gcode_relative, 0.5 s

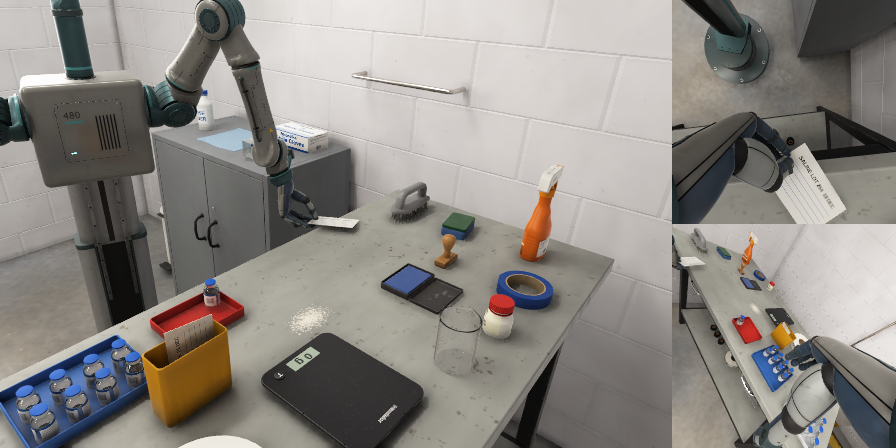R 489 -250 324, 0 0 -100, 71 70 0, 93, tips 15 -10 122, 21 103 119, 4 105 123, -13 105 119, -28 101 98. L 331 493 8, 53 69 -50, 30 39 87, 0, tips 17 -46 119, 21 -59 121, 4 -56 123, -12 -56 120, -28 -57 108. Camera 1396 -60 591, -77 45 -45, 50 87 2

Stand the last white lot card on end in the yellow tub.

T2 G91 G1 X1.6 Y0.3 Z12.7 A-0.3 B-0.2 C0.5 S0.0
T2 M100 (thumb) -0.5 1.0 1.5
T2 M100 (middle) 0.5 3.4 -1.7
T2 M100 (ring) 0.4 3.9 -1.1
